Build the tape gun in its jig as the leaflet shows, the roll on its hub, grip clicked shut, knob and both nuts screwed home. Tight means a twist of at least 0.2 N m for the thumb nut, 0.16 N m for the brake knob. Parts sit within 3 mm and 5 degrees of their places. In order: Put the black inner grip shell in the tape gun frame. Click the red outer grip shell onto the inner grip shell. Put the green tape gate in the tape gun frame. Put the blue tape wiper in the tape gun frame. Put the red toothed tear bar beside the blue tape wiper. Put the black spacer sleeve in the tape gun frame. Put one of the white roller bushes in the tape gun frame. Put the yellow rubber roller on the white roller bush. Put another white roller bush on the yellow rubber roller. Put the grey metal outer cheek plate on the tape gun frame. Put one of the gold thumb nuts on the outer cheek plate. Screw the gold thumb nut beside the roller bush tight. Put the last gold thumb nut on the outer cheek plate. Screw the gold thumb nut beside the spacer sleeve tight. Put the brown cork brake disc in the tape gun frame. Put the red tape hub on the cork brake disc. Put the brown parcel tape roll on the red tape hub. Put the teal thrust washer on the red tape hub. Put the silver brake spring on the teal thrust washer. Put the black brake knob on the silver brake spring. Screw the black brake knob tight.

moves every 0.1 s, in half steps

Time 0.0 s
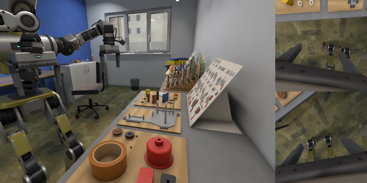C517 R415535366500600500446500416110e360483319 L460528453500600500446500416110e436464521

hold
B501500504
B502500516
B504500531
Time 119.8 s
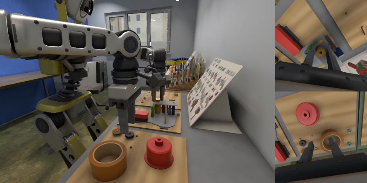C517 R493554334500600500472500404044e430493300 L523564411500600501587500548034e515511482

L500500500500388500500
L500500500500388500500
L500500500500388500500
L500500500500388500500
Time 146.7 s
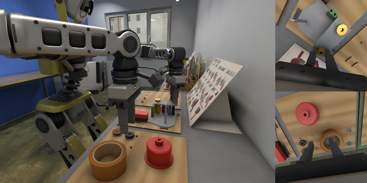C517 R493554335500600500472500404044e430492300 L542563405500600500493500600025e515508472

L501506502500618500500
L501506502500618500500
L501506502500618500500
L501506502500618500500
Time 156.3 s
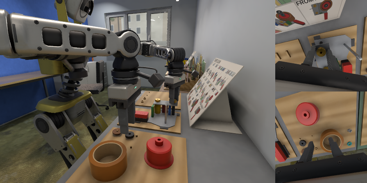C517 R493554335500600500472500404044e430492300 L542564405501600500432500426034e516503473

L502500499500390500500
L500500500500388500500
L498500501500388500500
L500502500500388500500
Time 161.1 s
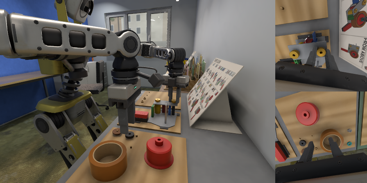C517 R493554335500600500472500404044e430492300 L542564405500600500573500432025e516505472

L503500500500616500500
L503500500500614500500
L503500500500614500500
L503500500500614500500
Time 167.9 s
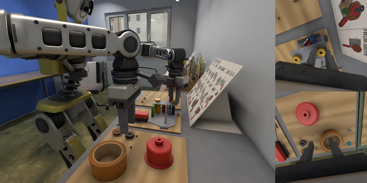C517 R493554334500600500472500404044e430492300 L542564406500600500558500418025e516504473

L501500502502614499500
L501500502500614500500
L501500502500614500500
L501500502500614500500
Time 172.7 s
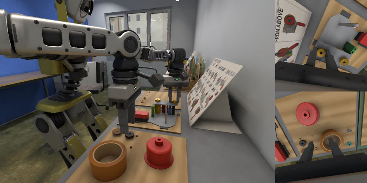C517 R493554335500600500472500404044e430492300 L542564405500600500401500511025e515511472

L500500500500594500500
L501500502500612500500
L501500502500616500500
L501500502500616500500
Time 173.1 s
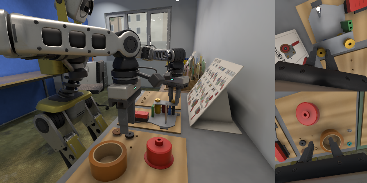C517 R493554334500600500472500404044e430492300 L542564405500600500434500575025e515509472

L502500499500616500500
L502500499500616500500
L502500499500616500500
L502500499500616500500
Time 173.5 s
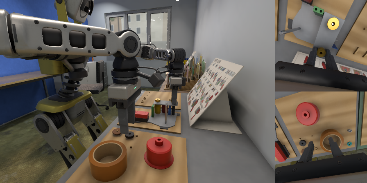C517 R493554335500600500472500404044e430492300 L542564406499600501526500596025e515508472

L502500499500616500500
L502500499500616500500
L503500497498618501500
L502500496498618501500
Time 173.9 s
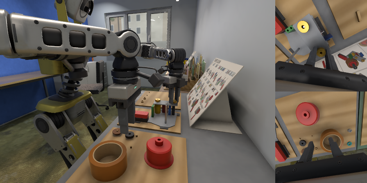C517 R493554335500600500472500404044e430492300 L542564406499600501592500540025e516506472

L502500496499616498500
L500500497497616500500
L500500497498610501500
L500500497500570500500
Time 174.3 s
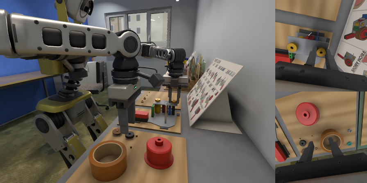C517 R493554334500600500472500404044e430492300 L542564405500600501592500462026e516505472

hold
hold
hold
L502500499500524500500
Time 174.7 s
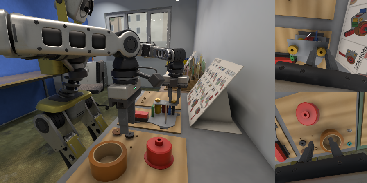C517 R493554334500600500472500404044e430492300 L542564405500600501590500456025e516505472

L502500499500544500500
L502500499500532500500
hold
hold
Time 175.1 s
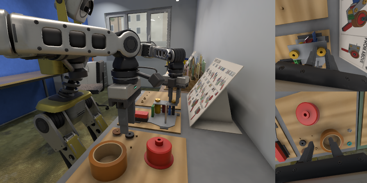C517 R493554335500600500472500404044e430492300 L542564405500600501580501440024e516505472

L503500500499524498500
L503500500499542498500
L503500500500532500500
L502500499500514500500
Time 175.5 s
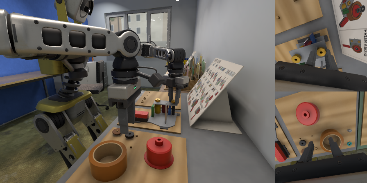C517 R493554335500600500472500404044e430492300 L542564406500600501567501425024e516504472

hold
hold
L502500499500502500515
L502500499500502500509
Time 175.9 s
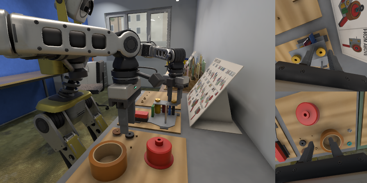C517 R493554334500600500472500404044e430492300 L542564405500600501566500425039e516504472

hold
hold
hold
hold
R495504507501508504510 L500488500
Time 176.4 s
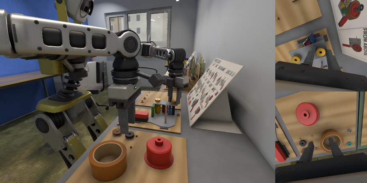C517 R493554335500600500471500404049e430492300 L542564405500600501565501424033e516504472

R490508516502518506500 L500474503
R484516533505534512500 L496462517
R477520549510552518500 L492458536
R467526569514568522500e518508508 L490470567
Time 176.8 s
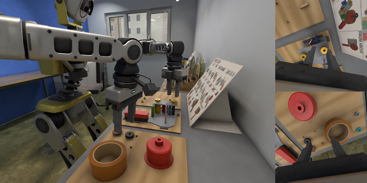C517 R489558343490599507443501418054e433494301 L541556411500600500565500424033e516501477

R459528581520578523500e510512502 L485486593
R459530586524582522500e492518497 L483494605
R463530583527582519500e477522491 L483496605
R471528573526574512500 L482498604
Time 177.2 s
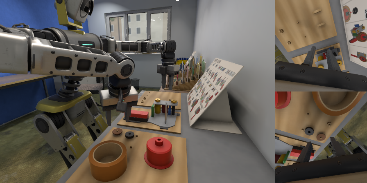C517 R481564362488594533406500466054e433497300 L538555434501600500565500424033e514500499

R477522562522560507500 L480500605
R486514544517542504500 L481500606
R493506525511526501500 L483500605
R496502511506512500500 L482500595
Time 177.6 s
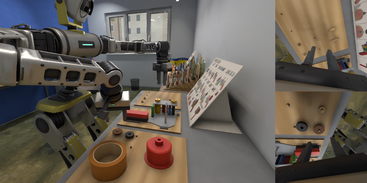C517 R478567370497589545400500493054e427501299 L534555457500600500565500424033e504499519

L483500581
L489500560
L493498538
L496498517
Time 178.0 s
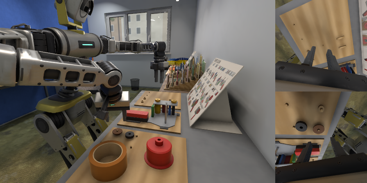C517 R478567370497589545400500493054e427501299 L532554468500600500565500424033e495499530

hold
hold
R500510500
R500520500
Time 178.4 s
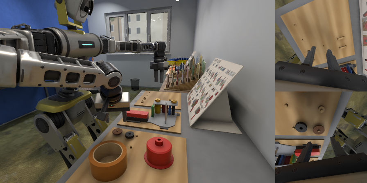C517 R478569370497589545400500493054e427501299 L532554469500600501565500424033e495499530

R500532500
R501542502
R500538500
R500526500
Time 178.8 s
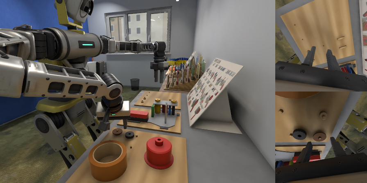C517 R478576370496589545400499493054e429504300 L532554468500600501565500424033e495499530

R500516500
R500512500
R500508500
hold
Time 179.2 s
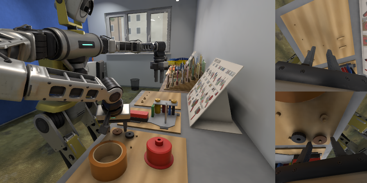C517 R478579371497589545400500493054e429505300 L532554468500600501565500424033e495499530

hold
R500498500500500500460
R500498500500500500460
R500500500500500500460
R500500500500500500490
R500500500500500500490
R499500498500500500490
hold
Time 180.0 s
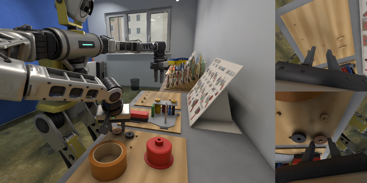C517 R478578371497589545400500493038e429505300 L532554468500600501565500424033e495499530

hold
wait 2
R500488500
R503474500
R514458504
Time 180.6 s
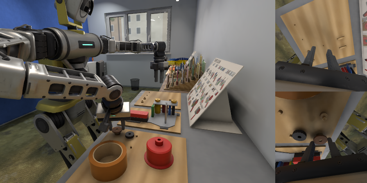C517 R478576371497589545400500493038e429505300 L532554468500600501565500424033e495499530

R528450510e521476503
R551446519
R572450525
R586454531
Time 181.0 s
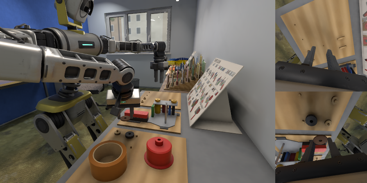C517 R489565374497589545400500493038e438500302 L532554468500600501565500424033e495499530

R590458533
R593460533
R594460535
R593458533
